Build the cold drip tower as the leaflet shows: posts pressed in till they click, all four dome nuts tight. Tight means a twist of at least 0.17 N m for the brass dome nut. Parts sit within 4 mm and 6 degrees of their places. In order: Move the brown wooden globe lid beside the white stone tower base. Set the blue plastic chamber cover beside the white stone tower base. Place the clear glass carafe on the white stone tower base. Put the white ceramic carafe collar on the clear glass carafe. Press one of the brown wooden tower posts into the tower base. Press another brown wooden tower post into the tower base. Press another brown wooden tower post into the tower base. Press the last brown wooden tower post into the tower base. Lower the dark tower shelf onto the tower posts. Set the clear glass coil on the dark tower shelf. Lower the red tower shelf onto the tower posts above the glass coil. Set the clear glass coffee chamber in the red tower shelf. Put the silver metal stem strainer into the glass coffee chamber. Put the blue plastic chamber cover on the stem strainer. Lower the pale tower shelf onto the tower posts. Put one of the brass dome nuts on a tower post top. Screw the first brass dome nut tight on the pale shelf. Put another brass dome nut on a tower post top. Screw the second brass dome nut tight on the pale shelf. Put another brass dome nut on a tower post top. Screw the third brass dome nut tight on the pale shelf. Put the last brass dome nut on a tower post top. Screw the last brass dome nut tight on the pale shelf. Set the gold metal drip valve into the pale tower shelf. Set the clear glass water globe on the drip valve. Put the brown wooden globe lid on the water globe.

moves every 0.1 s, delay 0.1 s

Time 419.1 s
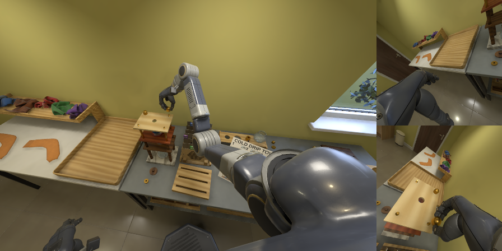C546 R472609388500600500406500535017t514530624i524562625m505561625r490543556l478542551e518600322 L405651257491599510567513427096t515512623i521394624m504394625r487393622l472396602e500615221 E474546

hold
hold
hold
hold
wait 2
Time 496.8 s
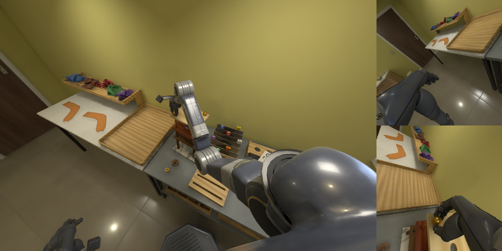C546 R481618390499600500480500598015t514532624i525561625m506561624r490540559l479540553e518613311 L405651257491599510567513427096t515512623i521394624m504394625r487393622l472396602e500614221 E474546

R499499499500550499500t505517494
R499499499500550499500t505516495m500494498r499501499l500501499
R499499499500549499500l500501499
R499499499499549499500r500501499
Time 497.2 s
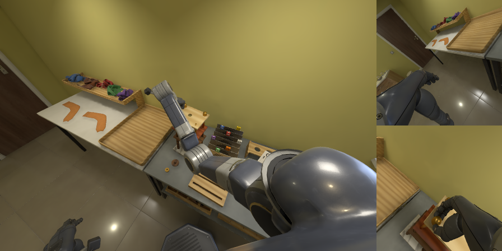C546 R481618390499600501552500585015t514531624i525562625m506561624r490541557l478541552e508606312 L405651257491599510567513427096t515512623i521394624m504394625r487393622l472396602e500614221 E474546

R499499499499546499500r500501499
R499499499500541499500
R500499499500535500500
R500499499499521500500
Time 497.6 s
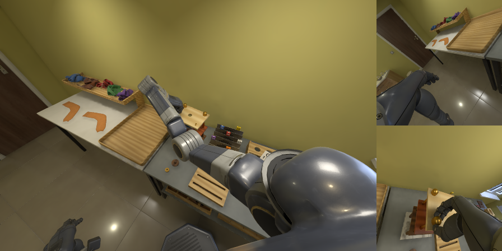C546 R481618390500600501593500538015t514531624i525562625m505561624r490542556l478542551e499589317 L405651257491599510567513427096t515512623i521394624m504394625r487393622l472396602e501614221 E474546

hold
hold
hold
R500499499500498500500t503509498i498495499m500497499
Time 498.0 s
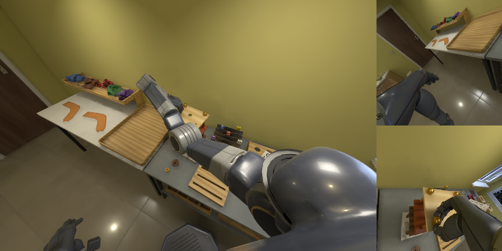C546 R481618390500600500595500532015t514531624i525562625m506561625r490542556l478542551e498586318 L405651257491599510567513427096t515512623i521394624m504394625r487393622l472396602e500614221 E474546

R500499499500494500500t499500500i500499500m500499500
R500499499500481500500t500499500i500501500m500502500
R501500499499468500500t500497500i500502500m500503500
R501500499499460500500t500497500i500504500m500504500
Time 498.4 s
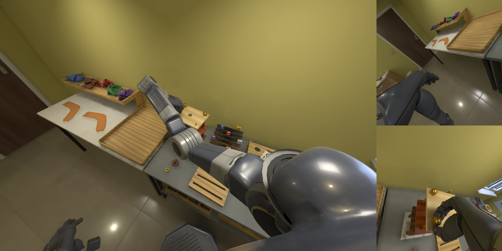C546 R481618390500600500583500556020t514529624i525564626m505564625r490542556l478542551e501596315 L406651257491599510567513427096t515512623i521394624m504394625r487393622l472396602e501614221 E474546

R501500499500455500500t500494500i500506500m500505500r500499502l500499501
R501499499500451500500m501505500r500497503l500500503
R502499499500450500500t501497500i499503499r500499506l500499504
R501499499500450500500r500500504
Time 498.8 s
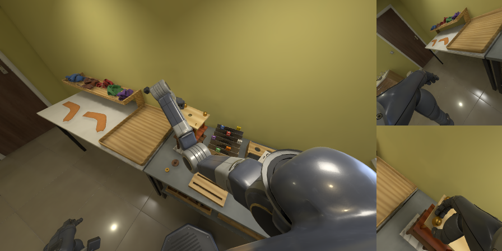C546 R481618390500600500524500597031t514524624i524570626m506569625r490540560l478541554e511610310 L406651256491599510567513427096t515512623i521394624m504394625r487393622l472396602e501614221 E474546

R501500499500450500500i499500500r500500503l501498505
R501499500500450500500r500500502l501498503
R501499500500450501500r500500502l501499503
R500499500500450501500r500500502
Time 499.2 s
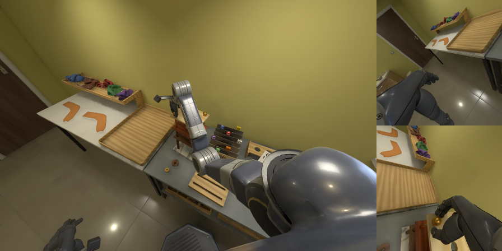C546 R481618390501600500450500586032t515523624i523570626m506570625r490540564l479539558e520612312 L405651257491599510567513427096t515512623i521394624m504394625r487393622l472396602e500614221 E474546

R500500499500450501500r500500502
R500499499500450501500r500500502l500500501
R500499499499450500500
R500499498499452500500
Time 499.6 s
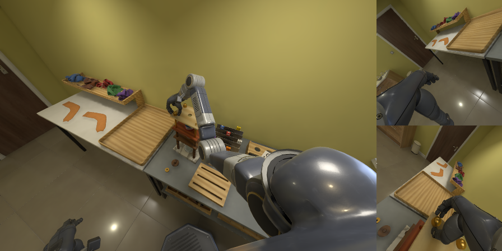C546 R481618390501600500404501527032t515523624i523570626m506570625r490540566l479539560e524603322 L405651256491599510567513427096t515512623i521394624m504394625r487393622l472396602e500614221 E474546

R500499498500456501500
R500498498500461501500
R501498498500476500500
R501498498500491500500
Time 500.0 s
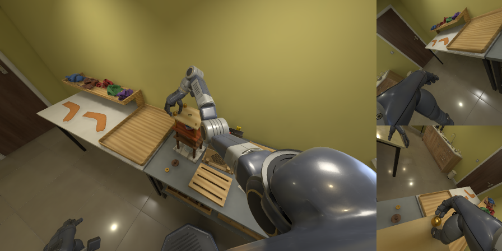C546 R481618390500600500404500473032t515523624i523570626m506570625r490540566l479539560e525587331 L406651256491599510567513427096t515512623i521394624m504394625r487393622l472396602e500614220 E474546

hold
hold
R500500498500502500500t500503500i500496500m500497500
R500500499500503500500t500510500i500494500m500496500
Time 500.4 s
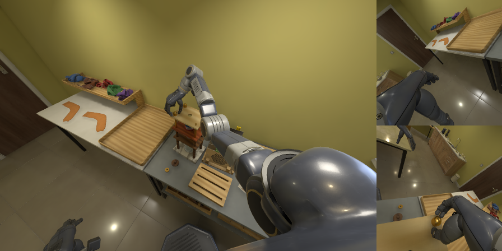C546 R481618390500600500404500472030t515524624i523569626m506569625r490540566l479539560e525587331 L406651256491599510567513427096t515512623i521394624m504394625r487393622l472396602e500614220 E474546

R500499499500505500500t500504500i500494500m500496500
R500499498500509500500t500504500i500494500m500496500
R500500498500522499500t500499500i500499500m500496500
R500500498500535499500m500496500
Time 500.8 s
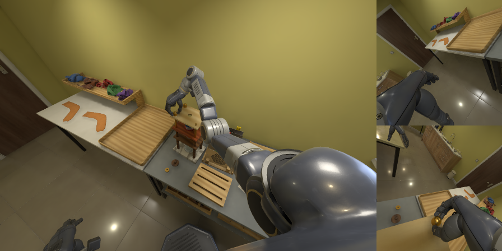C546 R481618390500600500400500491020t515529624i524564626m506564625r490540566l479539560e525594328 L406651256491599510567513427096t515512623i521394624m504394625r487393622l472396602e500614220 E474546

R500500498500543500500t501508498i499494498m500498499r500500499l500500499
R500499498500547500500t502520494i498488497m500493497r500500497l500500497
R500499498500549500500t504530488i498484494m499488494l501500497
R500499499501550500500t504528489r500500497
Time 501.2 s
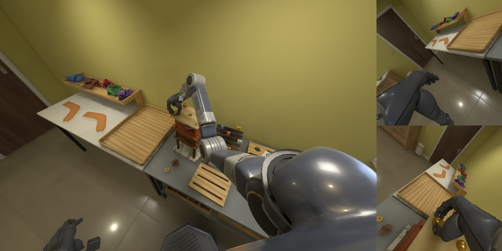C546 R481618390500600500418500557016t514531624i524562626m506562624r490540564l479539557e524609317 L405651256491599510567513427096t515512623i521394624m504394625r487393622l472396602e500614221 E474546

R500499499501549500500i497484495m499488495r500500497l501501497
R499498499500549500500t504525491i497485495m500490496
R499499499499549499500t504523491r500500497l500500498
R500499499500549499500t504521492i497487495m501492496r500500497l500500498
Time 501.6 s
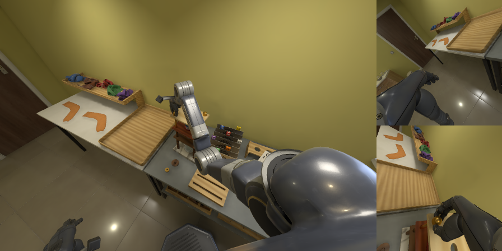C546 R481618390500600500480500598015t514532624i525561626m505561624r490540560l479540555e518613311 L405651257491599510567513427096t515512623i521394624m504394625r487393622l472396602e500614221 E474546

R500499499500550499500t504518494i497489496m500494497l500500498
R500499499500550500500t504516495i497490497m500495498r500501498l500501498
R500499499500549500500t504515496m500496498
R500499499499549500500t504514496i498491497r500501499l500501499
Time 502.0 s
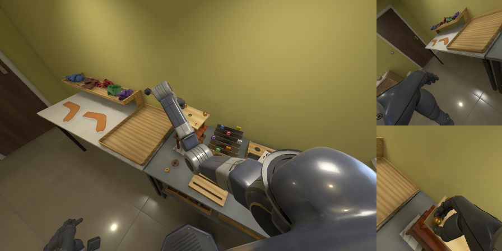C546 R481618390499600501553500585016t514531624i524562626m506561624r490541558l479541552e508606312 L406651257491599510567513427096t515512623i521394624m504394625r487393622l472396602e501614221 E474546

R500499499499546499500r499501499l500501499
R500499499499541499500m500496499
R500499499499535500500t504515496r500501499
R500499498499521500500t505516495i498490497m500495498r500501499
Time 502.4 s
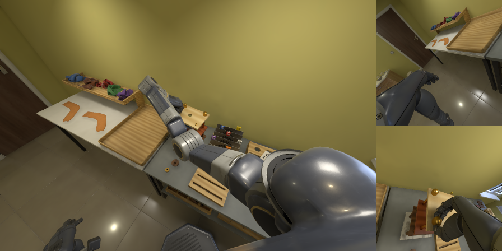C546 R481618390500600501593500538016t513531624i524561626m505561625r490542557l478542551e499589317 L406651257491599510567513427096t515512623i521394624m504394625r487393622l472396602e501614221 E474546

R501499498
hold
hold
R501499499500499500500t502508498i499495498m500498499
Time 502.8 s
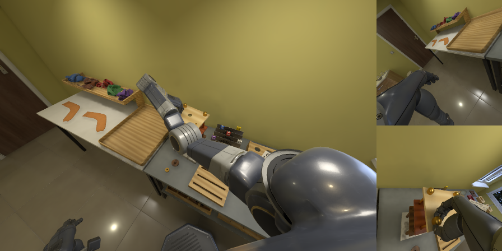C546 R481618390500600500595500532016t515531624i524562626m505561624r490542556l478542551e498586318 L406651256491599510567513427096t515512623i521394624m504394625r487393622l472396602e501614221 E474546

R501499499500495500500t499500500i500499500m500500501
R501499499500481500500t500499500i500502500m500502500
R501499499500468500500t500498500i500503500m500503500
R501499499500460500500t500497500i500504500m500504500
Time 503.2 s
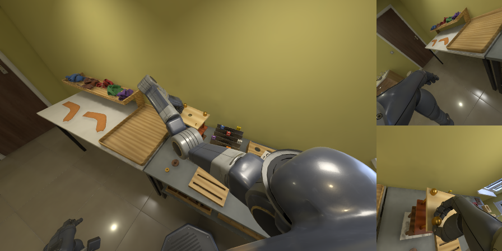C546 R481618390500600500582499557020t515528624i525564626m505564625r490542556l478542551e501596315 L406651256492599510567513427096t515512623i521394624m504394625r487393622l472396602e501614221 E474546

R501500499499455500500t500494500i500507500m500506500r500499502l500499501
R501500499500452500500i499505500r500497503l500499504
R501499499500450500500t501497500m501503500r500499506l500499503
R501499499500450500500t501500500r500499504l501499505
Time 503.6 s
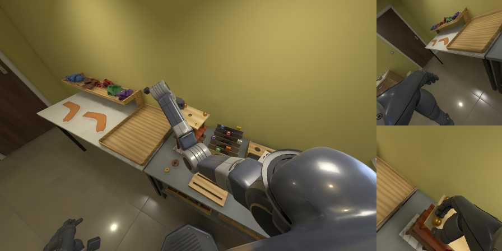C546 R481618390500600500524500597032t515523624i524570626m506569625r490540560l478540554e511610310 L406651256491599510567513427096t515512623i521394624m504394625r487393622l472396602e500614221 E474546

R501499499500450501500r500500503l500500503
R501500499500450501500r500500502l500500503
R501500500500450500500r500500502
R500499500500450500500r500500502
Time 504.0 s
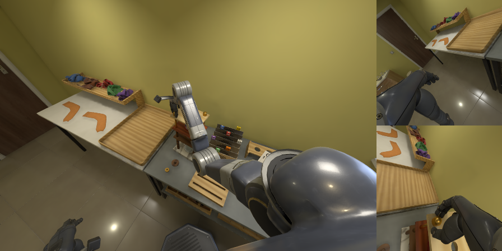C546 R481618390501600500450500587031t515524624i524570626m506569625r490540563l478540558e520613312 L405651257491599510567513427096t515512623i521394624m504394625r487393622l472396602e500614221 E474546

R500499499499450501500r500500502l501500501
R500499499499450501500r500500502
R500499499499450500500l500499501
R500499499500452500500l500499501
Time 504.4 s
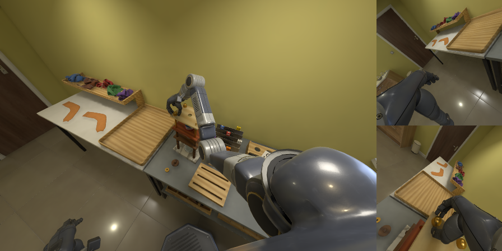C546 R481618390501600500404501528031t515524624i524570626m506569625r490540566l479540559e525603322 L405651256491599510567513427096t515512623i521394624m504394625r487393622l472396602e500614220 E474546

R500498498500456501500
R500498498499461501500
R500498498500476500500
R501499498500491500500
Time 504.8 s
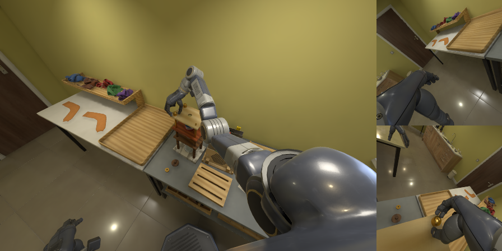C546 R481618390500600500404500473031t515524624i524570626m506569625r490540566l478539560e525587331 L405651256491599510567513427096t515512623i521394624m504394625r487393622l472396602e500614220 E474546

hold
R500498498
hold
hold
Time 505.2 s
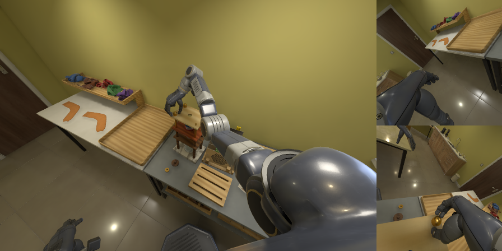C546 R481618390500600500404500472031t515524624i524570626m506569625r490540566l478539560e525586331 L405651256491599510567513427096t515512623i521394624m504394625r487393622l472396602e500614220 E474546

R500500498501502500500t500505500i500493499m500496500
R500500498501503500500
R500500499500504500500t500505500i500494500m500496500
R500499499500508500500t500504500i500496500m500496500
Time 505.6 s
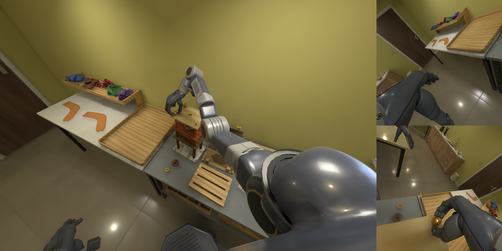C546 R481618390500600500403500476022t515528624i524564625m506566625r490540566l478539560e525589330 L406651256491599510567513427096t515512623i521394624m504394625r487393622l472396602e500614220 E474546

R500499498500522500500t500504500i500501500m500496500
R500500498500536500500t500502499i500498499m500501500
R500500498500544500500t502513496i499492498m500496498r500501498l500500499
R500499498500547500500t503523492i498486496m499491496r500500497l501500497
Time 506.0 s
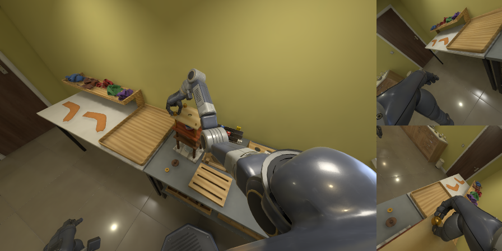C546 R481618390500600500403500524019t515530624i524563625m506564625r490540565l478539559e525603322 L405651256491599510567513427096t515512623i521394624m504394625r487393622l472396602e500614220 E474546

R499499498500549500500t504529488i497484494m499487494r500500497
R499499499500549500500t504527489r500500497l501501497
R499499499500549500500t505527489m500489495r500500497
R500499499500549500500t505526490i497485495r500500497l500500498
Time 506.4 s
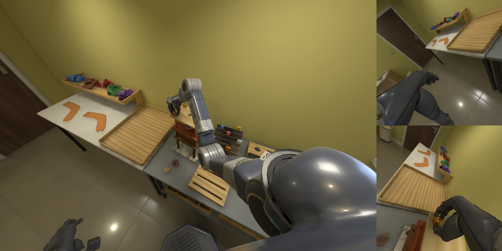C546 R481618390500600500445500584015t514532624i524562625m505562624r490540561l479540556e522613313 L405651257491599510567513427096t515512623i521394624m504394625r487393622l472396602e500614221 E474546

R500499499500549499500t505525490i497486495m500490496r500500497l500500498
R500499499500550499500t505523492i497487496m500491497l500500498
R500499499500550499500t505521493m500492497r500501497l500501498
R500499500500549499500t505519493i497488496l500501498
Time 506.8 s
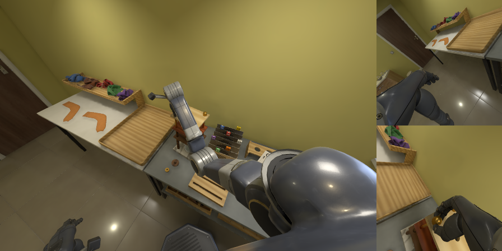C546 R481618390500600500518500598015t514532624i525562625m505561624r490540558l479540553e514611310 L405651257491599510567513427096t515512623i521394624m504394625r487393622l472396602e500614221 E474546

R500499500500549500500t505518494i497489496m500494497l500501498
R500499499500550500500t505517495i498490497m500495498r499501499
R500499499499546500500l500501499
R500499499499540500500r500502499
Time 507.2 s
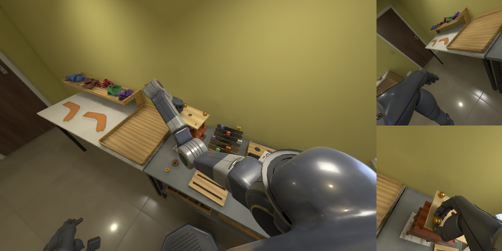C546 R481618390499600501579500561016t514531624i524562625m505561624r490541556l478541551e502598314 L406651257491599510567513427096t515512623i521394624m504394625r487393622l472396602e501614221 E474546

R501499499499535500500t504516495
R501499499499521499500
R501499499499507499500t504515495m501496498
hold
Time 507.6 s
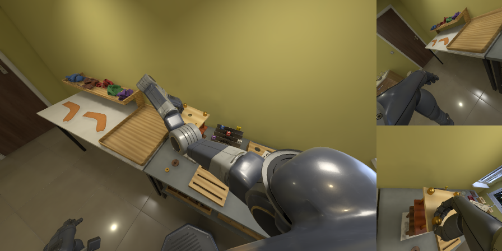C546 R481618390501600500595499532015t514531624i525562626m505562624r490543556l478542551e498586318 L406651256491599510567513427096t515512623i521394624m504394625r487393622l472396602e501614221 E474546

R501499499500500501500
R501499499
Rt505517494i497489496m500495498
Rt503513496i498492497m500496498
R501499499500498500500t501504499i499497499m500499499
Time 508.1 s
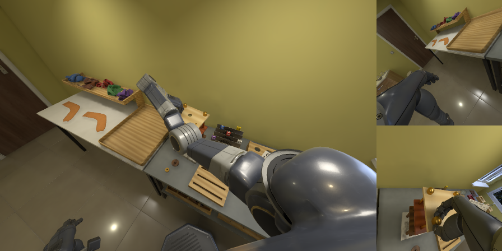C546 R481618390500600500595500532016t515531624i524562626m506562624r490543556l478542551e498586318 L406651256491599510567513427096t515512623i521394624m504394625r487393622l472396602e501614221 E474546

R501499499500494500500t500499500i500501500m500501500
R501499499500482500500t500498500i500502500m500502500
R501499499500469500500t500497500i500503500m500504500
R501500499500461500500t500497500i500504500m500504500
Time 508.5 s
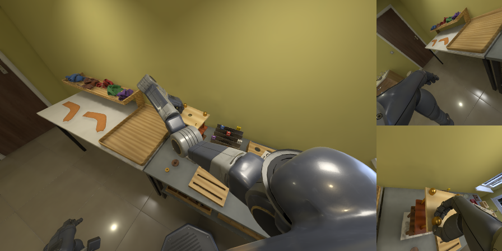C546 R481618390500600500586500550021t515528624i524564625m506564624r490543556l478542551e501596315 L406651256491599510567513427096t515512623i521394624m504394625r487393622l472396602e501614220 E474546

R501500499500455500500t500495500i500506500m500505501r500498504l500498504
R501500498500451500500t500496500r500499504l500499503
R502499498500450500500t500498500i499503500r500498507l501498505
R501499499500450500500l500500503
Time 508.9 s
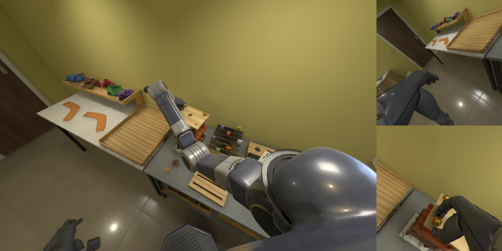C546 R481618390500600500533500594031t514524624i524570625m506569625r490541560l478540554e512610310 L406651256491599510567513427096t515512623i521394624m504394625r487393622l472396602e501614221 E474546

R501499500500450500500r499500503l500500503
R501499500500450500500r500500502l500500502
R501499500500450500500r500500502
R500499499500450501500l501500501
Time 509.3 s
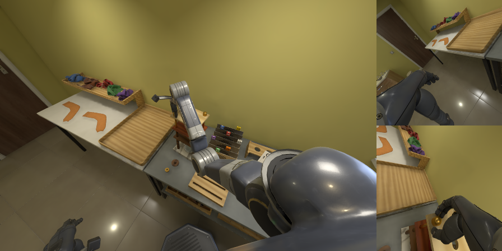C546 R481618390501600500459500591031t514524624i523570626m506569625r490541564l478540558e520613312 L405651257491599510567513427096t515512623i521394624m504394625r487393622l472396602e500614221 E474546

R500499499499450501500r500500501l501500501
R500500500499450500500r500500501
R500499499500450500500l500499501
R500499498499452501500
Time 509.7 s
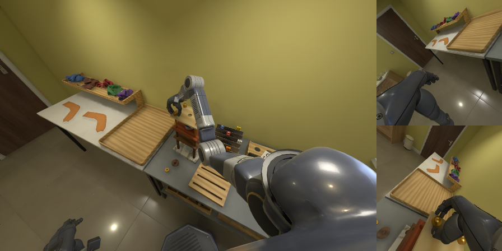C546 R481618390501600501407501537031t514524624i523570626m506569625r490540566l479540559e525604322 L405651256491599510567513427096t515512623i521394624m504394625r487393622l472396602e500614221 E474546

R500499498499456501500
R500498498500461501500
R500498498500476500500
R501498498500491500500
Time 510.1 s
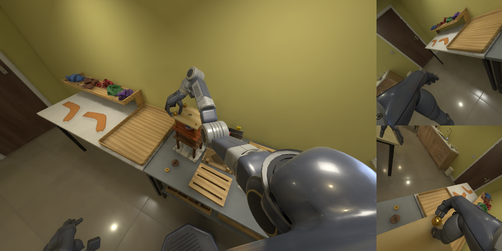C546 R481618390500600500403500475031t514524624i523570626m506569625r490540566l479539559e525588331 L405651256491599510567513427096t515512623i521394624m504394625r487393622l472396602e500614220 E474546

hold
hold
R500499499500502500500t501503500i500496500m500497500
R499500499500503500500t501505500i500495500m500496500
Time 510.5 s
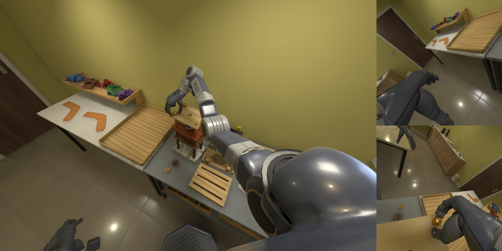C546 R481618390500600500404500472031t514524624i523570626m506569625r490540566l479539559e525587331 L405651256491599510567513427096t515512623i521394624m504394625r487393622l472396602e500614220 E474546

R499500499500505500500i500495500m500495500
R500499498500509500500t500504500i500494500m500495500
R500499498500523500500t500504500i500495500m500495500
R500499498500537499500t500504500i500499500
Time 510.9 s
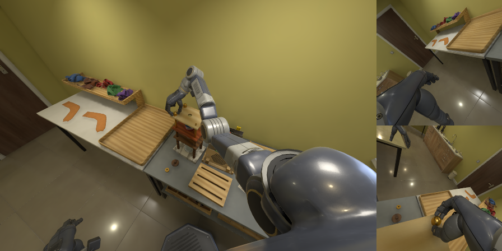C546 R481618390500600500401500485020t515529624i524564626m506563625r490540566l479539559e526594328 L406651256491599510567513427096t515512623i521394624m504394625r487393622l472396602e501614220 E474546

R501500498500545499500t501508498i499495499m500497499r500500499
R500500498501548500500t503519493i498490496m500493496r500500497l501501498
R500499498501549500500t504523491i498487495m500490494
R500499498500549500500t503521493m500491496r500500497l501500497
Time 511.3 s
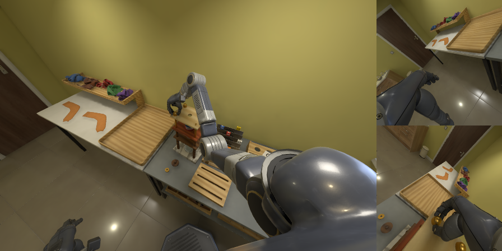C546 R481618390500600500414500552016t514531624i523563626m506561625r490540564l479539558e524610317 L405651256491599510567513427096t515512623i521394624m504394625r487393622l472396602e500614220 E474546

R499499498500549500500t504523491i498485495m500489495r500500497l500500498e484513481
R499499498500549500500t504524491m499488495r500500497l500500498
R499499498500549500500m499489495r500500497l500500498
R499499499500549499500t504523492m499490496r500500497l500501498
